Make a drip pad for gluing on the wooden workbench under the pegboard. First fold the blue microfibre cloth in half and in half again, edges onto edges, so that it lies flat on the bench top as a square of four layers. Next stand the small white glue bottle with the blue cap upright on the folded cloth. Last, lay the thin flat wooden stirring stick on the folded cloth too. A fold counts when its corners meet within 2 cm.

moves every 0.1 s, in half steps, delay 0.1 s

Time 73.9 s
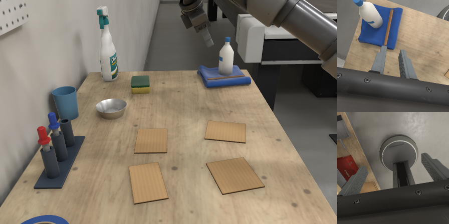C528 R674572453500600500600500498110e729480415 L532571494542586528516524404026e537517418

hold
hold
hold
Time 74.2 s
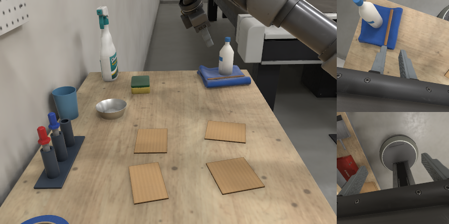C528 R674572453500600500600500498110e729480415 L532571494542586528516524404026e537517418

done
